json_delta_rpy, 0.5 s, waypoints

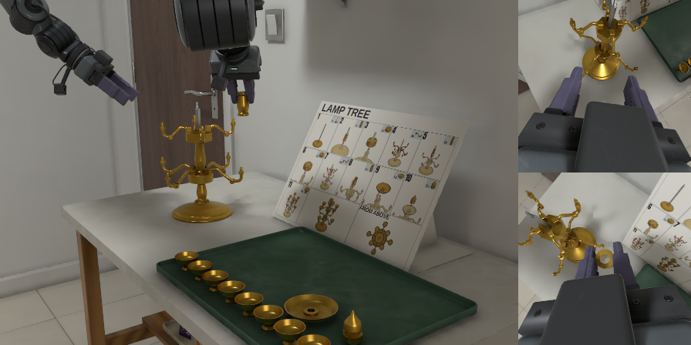R 401 18 301, 56 37 -74, 55 -83 1, 24. L 315 313 289, 48 -60 -64, -79 -62 0, 60. Base. Camera -497 -855 450, 71 66 -25, 67 -74 -2

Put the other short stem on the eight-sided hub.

{"right": {"position": {"x": 16.8, "y": 137.4, "z": 27.5}, "rotation": {"roll": 0.2, "pitch": 0.0, "yaw": 11.9}, "grip": 0.00}, "left": {"position": {"x": 0.1, "y": -0.2, "z": 0.0}}}
